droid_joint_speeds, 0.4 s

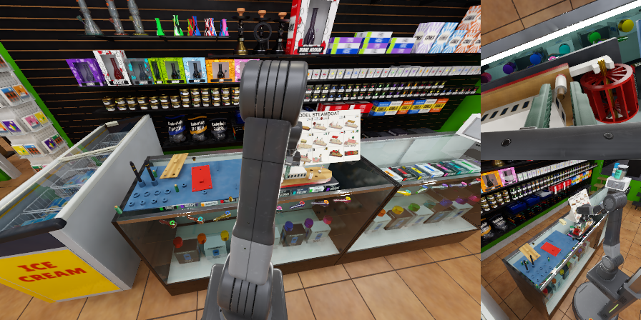R joints 11 27 89 0 65 -9, 492 -152 85, -1 0 -100, 4 100 0, 22. Torso joints 480. Head 4 36. Camera -81 5 579, 81 6 -59, 7 -100 0

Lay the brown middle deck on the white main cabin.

[-0.18, -0.11, -0.12, 0.00, 0.22, 0.36, 0.57, 0.000, 0.00, 0.00]
